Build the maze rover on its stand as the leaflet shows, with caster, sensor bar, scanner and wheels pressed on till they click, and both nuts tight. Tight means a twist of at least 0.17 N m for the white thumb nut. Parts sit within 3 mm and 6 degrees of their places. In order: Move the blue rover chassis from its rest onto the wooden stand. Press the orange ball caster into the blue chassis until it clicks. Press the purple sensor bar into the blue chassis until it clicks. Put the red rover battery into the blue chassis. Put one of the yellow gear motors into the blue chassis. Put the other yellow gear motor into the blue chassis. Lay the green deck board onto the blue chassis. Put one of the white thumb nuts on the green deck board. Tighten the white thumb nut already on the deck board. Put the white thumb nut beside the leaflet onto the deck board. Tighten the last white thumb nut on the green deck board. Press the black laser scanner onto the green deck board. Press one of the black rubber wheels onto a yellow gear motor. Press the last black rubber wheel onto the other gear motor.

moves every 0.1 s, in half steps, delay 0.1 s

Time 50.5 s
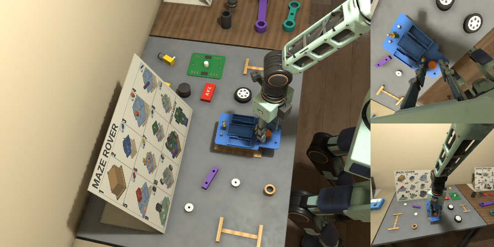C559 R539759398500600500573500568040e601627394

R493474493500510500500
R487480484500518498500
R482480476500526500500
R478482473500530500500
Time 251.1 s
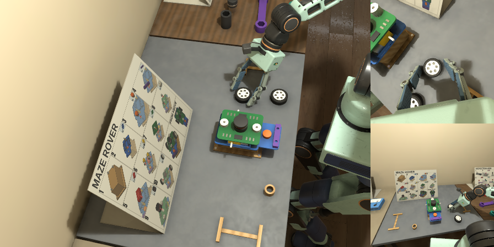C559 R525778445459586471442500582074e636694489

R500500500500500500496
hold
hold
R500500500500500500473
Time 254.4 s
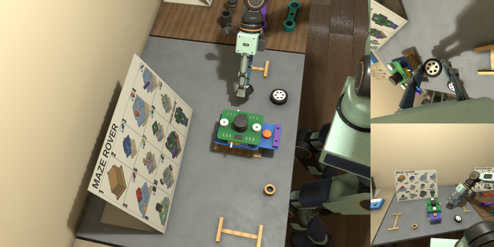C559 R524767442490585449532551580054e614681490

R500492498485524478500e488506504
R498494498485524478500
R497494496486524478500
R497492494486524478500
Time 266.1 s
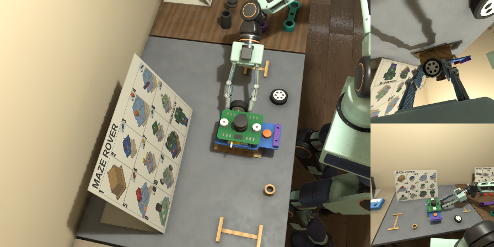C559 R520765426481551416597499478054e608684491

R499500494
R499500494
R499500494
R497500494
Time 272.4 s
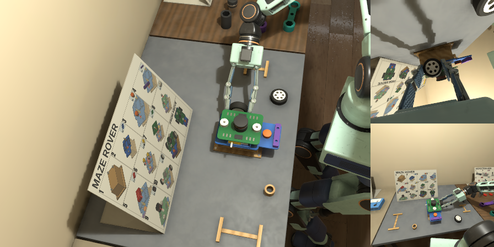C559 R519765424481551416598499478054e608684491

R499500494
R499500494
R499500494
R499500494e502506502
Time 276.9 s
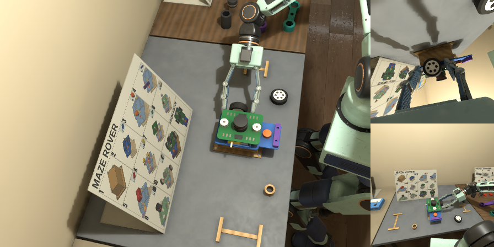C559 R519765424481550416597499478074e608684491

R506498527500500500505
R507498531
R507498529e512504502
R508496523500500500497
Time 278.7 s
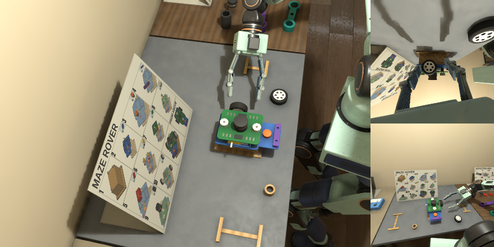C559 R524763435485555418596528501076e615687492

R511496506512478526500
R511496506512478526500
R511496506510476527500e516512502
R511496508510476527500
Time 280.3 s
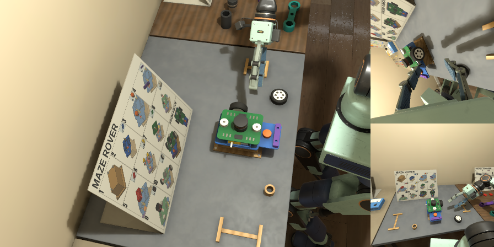C559 R534759441485570430526571565076e631695491

R514502502512474523500
R516504502511472521500
R516508502513472520500
R518508501513474520500e514518500
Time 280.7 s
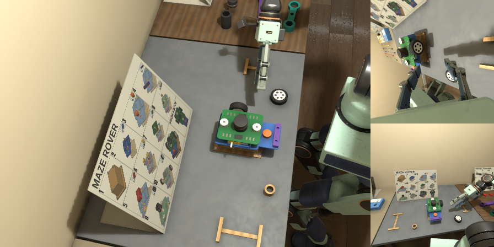C559 R537759441486573433499567574076e634698490

R516506500513472520500
R514506502513472520500
R516508502513472520500
R518506499511474521500
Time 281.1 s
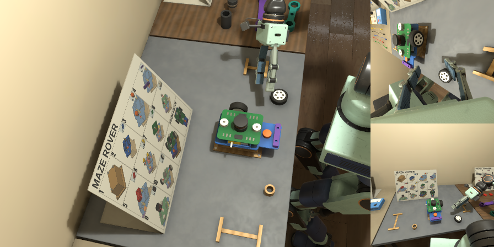C559 R542761442488578439470555578076e638702490

R516506500511474519500
R516504502513472518500e516518496
R516504502513472520500
R516506502513472520500
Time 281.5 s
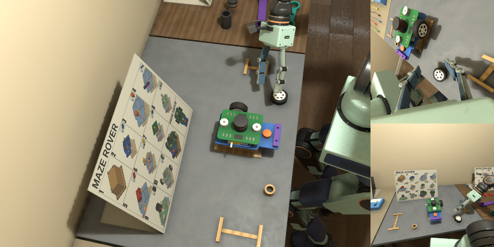C559 R545763442488582443449544574076e641704489

R516508502513474520500
R516508502513474520500
R516506500513472520500
R514506500511472521500
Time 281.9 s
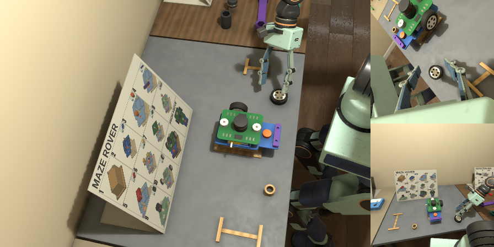C559 R549764443485585449429526565076e646708487

R514508502511472521500e523526488
R516508502511474519500
R514512500508478515500
R512516496506482511500
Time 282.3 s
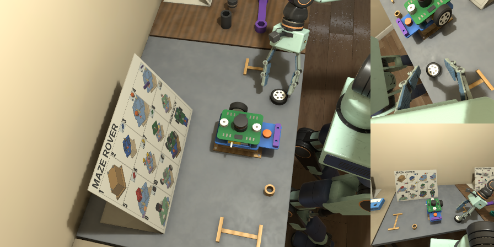C559 R553766443482587454412507548076e653714484

R510518497503486510500e513530490
R508514497501490506500
R504508497500494502500
hold
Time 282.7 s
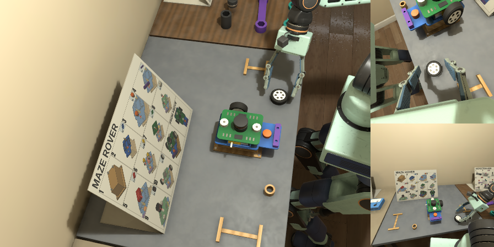C559 R554770442481586454408500539076e655719482

hold
R500500500
R500502500500500500497
R500516500500500500507
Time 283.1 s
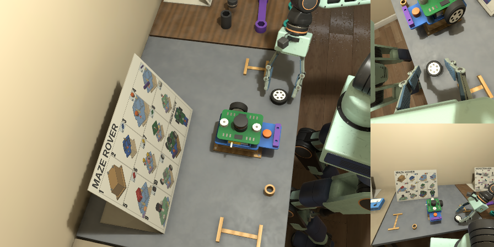C559 R555770442481587454408500539076e654719482

R500528500500500500507
R500534500
R500530500
R500522502
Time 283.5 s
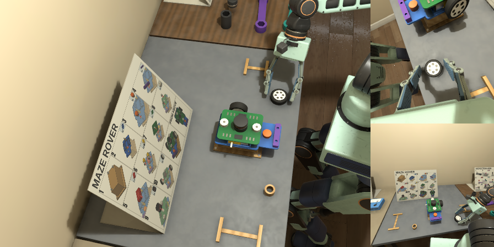C559 R554776442481586453408501538071e655722482

R500514502
R500508500
hold
R500500500
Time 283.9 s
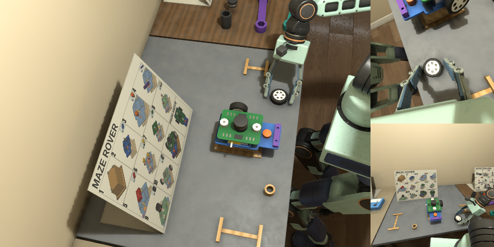C559 R554778442481587454408500539071e655723482

hold
R500500500500500500472
R500500500
hold
hold
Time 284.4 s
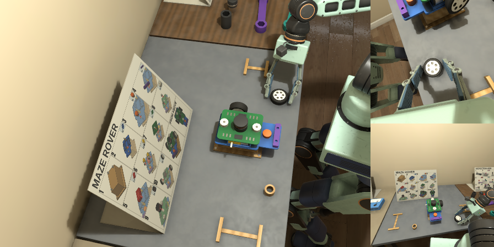C559 R554778442481587454408500539055e655722482

hold
hold
hold
hold
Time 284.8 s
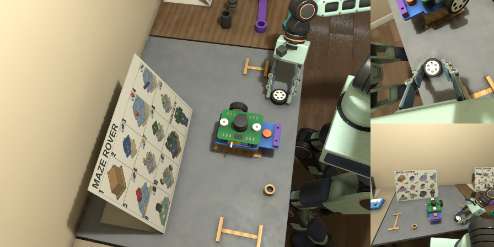C559 R554778442481587454408500539054e655722482

R500484502e502500500
R500470502
R499460496502500500500
R498456490504498497500
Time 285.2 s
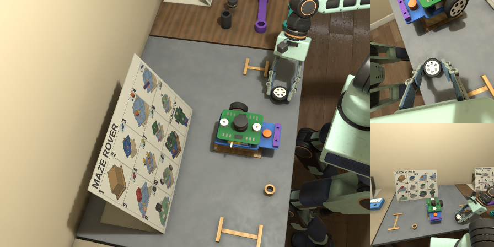C559 R555774442481587454408500539054e655722482

R495444483510496497500e477454520
R492432477514494496500
R490426471513492494500
R485424468515492494500
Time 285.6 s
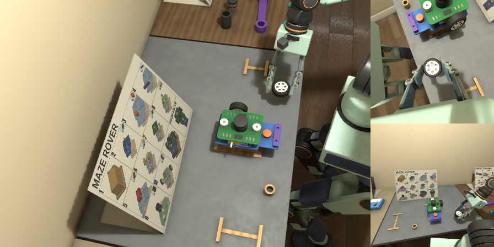C559 R553761438485591462407499536054e650710485

R478436459519492493500e418408521
R470450450523492492500
R461460445525492492500
R458464440527494492500
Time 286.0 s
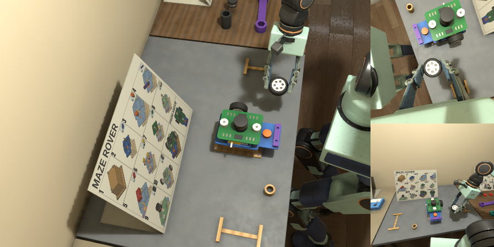C559 R547746427494598480404500529054e625682489

R456468440527494492500
R458470440527492492500
R458470438527492494500e374408430
R458472438527494494500
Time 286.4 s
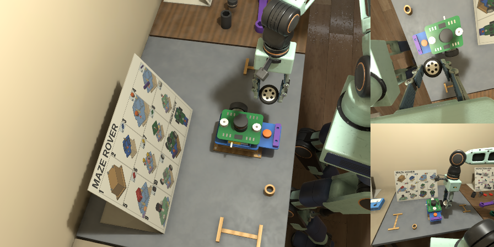C559 R538739414501600502403500524054e595658477

R458490440527496494500
R458508440529498493500
R461514441527500494500
R463512443526500496500e424458372
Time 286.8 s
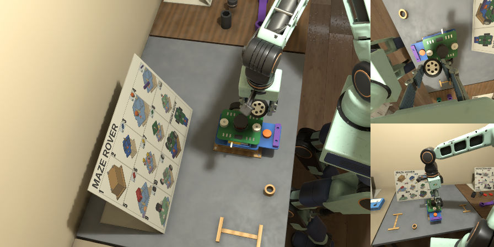C559 R529739400507597524403501523054e571643451

R466510447526498498500
R466510447524498498500
R464512449524500496500
R463514445525500494500
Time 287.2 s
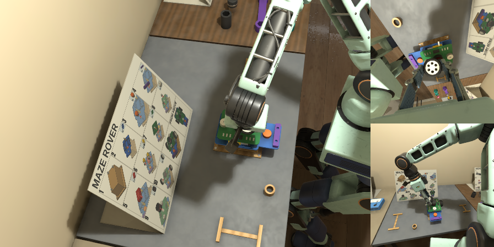C559 R522741390509591541403500523054e558641433

R462514437529498493500
R460514435531498493500
R465522443530498495500e438560388
R474538463530498495500e461550393
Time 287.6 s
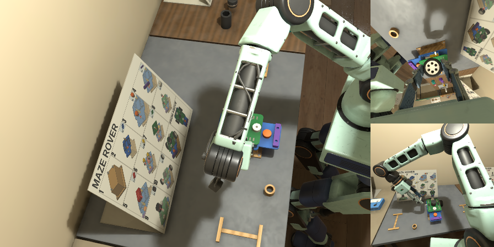C559 R512745376515577563403500523054e536656405

R486552486530498495500e477546402
R490562500529498493500e484548409
R493562507527498494500e488548421
R497556507522500497500e492546434
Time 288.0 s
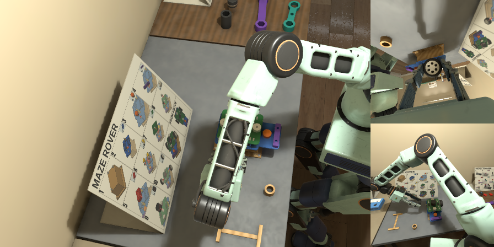C559 R510756374518561577403500523054e532665388

R499546506518500497500e496538448
R499532504512498498500
R498518500508498499500e500516476
R498508500
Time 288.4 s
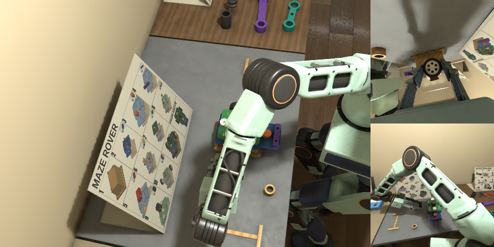C559 R509765375519551584403499522054e530674376

hold
hold
hold
R503500504
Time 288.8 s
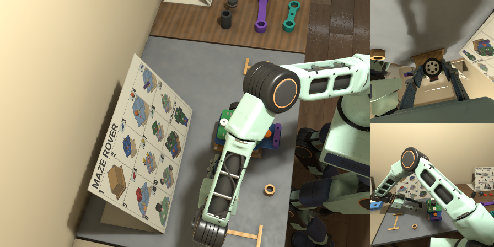C559 R509765375519550585402499522054e530675375

R503500510e508488497
R502500512
R502498510e510488497
R502498512
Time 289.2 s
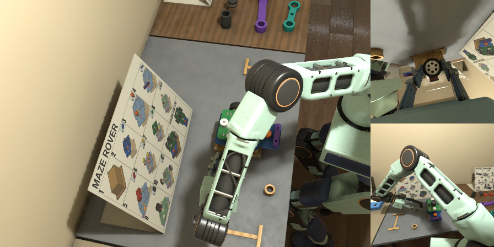C559 R509766377519550585402499522054e531673374

R503500510
R502500512
R502500512
R502500510
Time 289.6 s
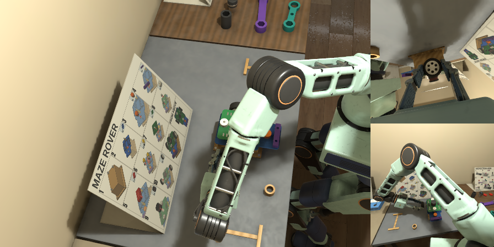C559 R510765380519550585402499522054e532672375

R501500508
hold
hold
R500500500
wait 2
R500498502
hold
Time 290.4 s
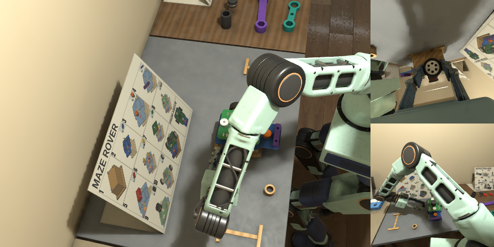C559 R510765381519550585403499522054e532671376

R503498504
hold
R501498504
hold
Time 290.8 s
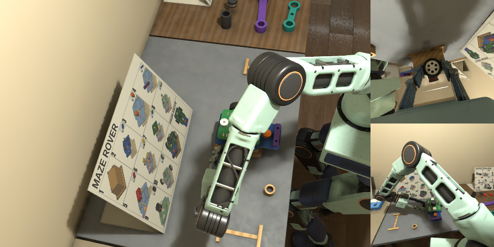C559 R511765382519550585402499522054e532670376

R501500504
R501500504
R501500506
hold
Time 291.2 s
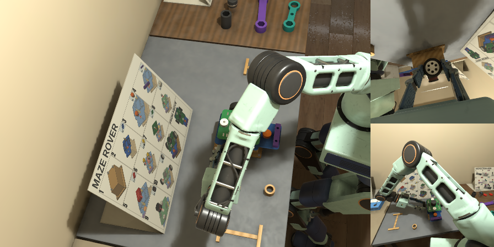C559 R511765383519550584402499522054e532670377

hold
hold
R501498504
R501498506
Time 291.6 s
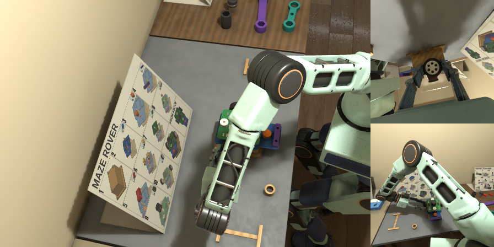C559 R511765383519550584403499522054e532670377

R503500506
R503500504
R501500506
R501500506
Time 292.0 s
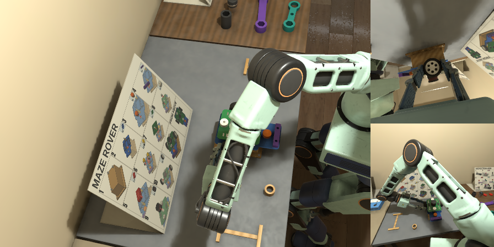C559 R511765384519550584402499522054e533669378

R503500508
R503500510
R504500512
R504500514
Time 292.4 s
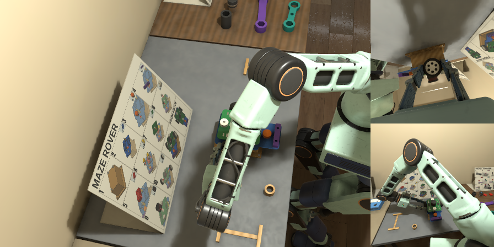C559 R511765384518551584402499522054e533668378

R504500516
R505502517
hold
hold
R502500516
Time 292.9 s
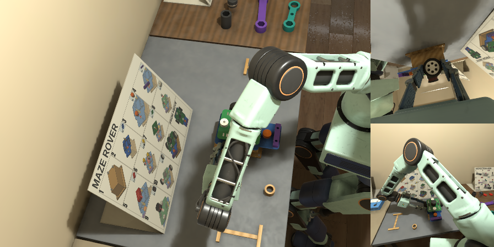C559 R511765384518551584402499522054e533668378

R502500512
R502500510
R501500508
R501500504
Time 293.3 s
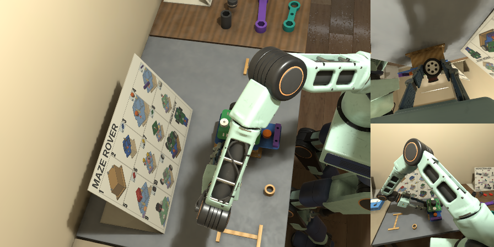C559 R511765384519551584402499522054e533668378

R498500500
R500500498
R499500496
hold
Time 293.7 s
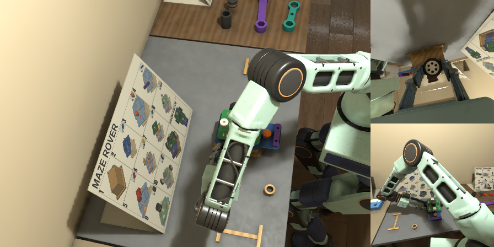C559 R511765384519550584403499522054e533669378

hold
R500500498
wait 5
R499500496
hold
hold
R500500498
R500500500
hold
R500500502500500500520
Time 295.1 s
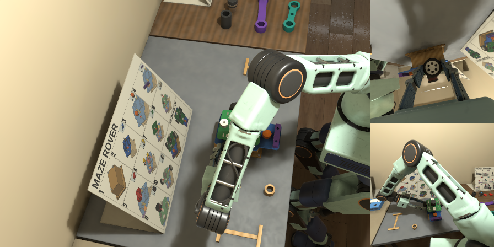C559 R511765384519550585402499522054e533669377

hold
hold
hold
hold
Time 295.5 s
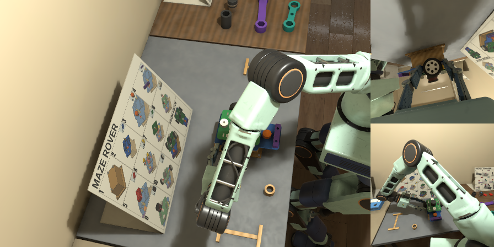C559 R511765384519550585402499522074e533669377

hold
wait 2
R498500490
R495498481500500500504
R494496473
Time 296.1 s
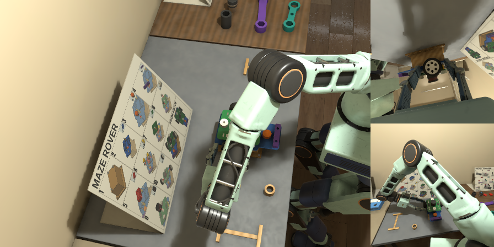C559 R511765383519550585402499522074e533670376

R493494469500500500506
R493496469
R496498472
R498500484
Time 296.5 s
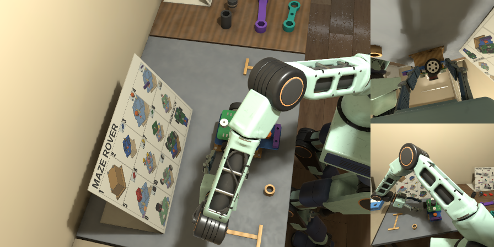C559 R509764376519550585403499522080e533673372

hold
hold
R499480494492500501512
R500460486484500502530
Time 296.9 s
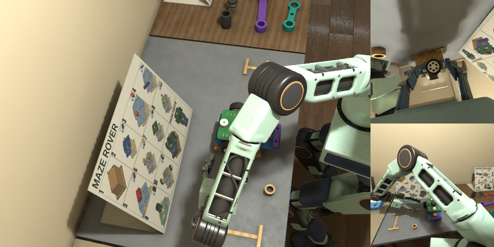C559 R509764375519550585402499522080e533673372

R501446480479500505500
R501442478475500506531
R504450485473500506500
R505464493471500507513
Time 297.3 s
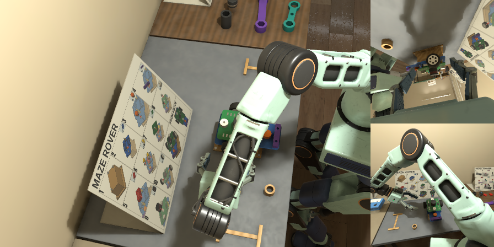C559 R509752370516565574402499522118e540657381

R503468495471500507500
R503466495471502507508
R505470495473502506500
R504474497474500504506
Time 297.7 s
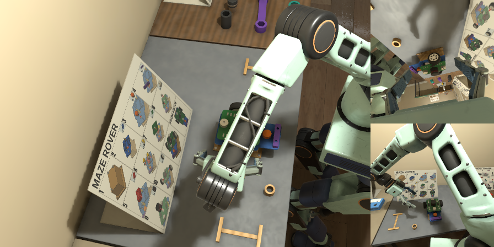C559 R510745369512581558403499522131e549645391

R504476497476500504500
R503480495481500505500
R502484498486500504500
R500490498490500502500
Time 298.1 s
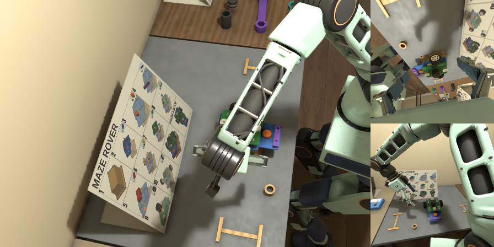C559 R511740369509589544402499522136e557638397

R498496500
R500498500
R500500500
hold
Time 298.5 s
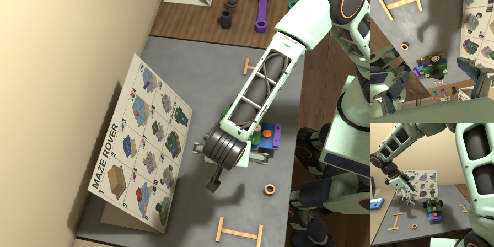C559 R511739368509591541402499522136e558637398

hold
hold
hold
hold
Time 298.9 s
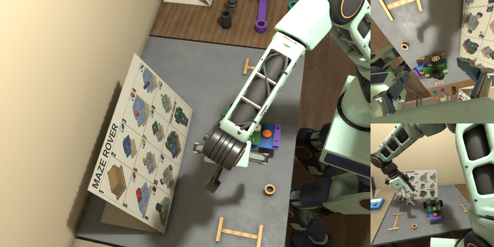C559 R511739369509591541402499522136e558638398

hold
hold
